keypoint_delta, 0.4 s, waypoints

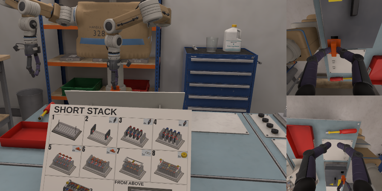R -529 313 1253, 1 100 0, 10 0 100, 15, tips 0 -16 146, 0 15 146. L -144 392 1306, 0 100 4, -10 4 -99, 7, tips 0 11 144, 0 -12 146. Base. Camera 537, 0 32 95, 100 -1 0

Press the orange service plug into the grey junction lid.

R500500500500500495501500504t500500500i500500500 L500522502500499506499500493t500474485i500542470 B500500500
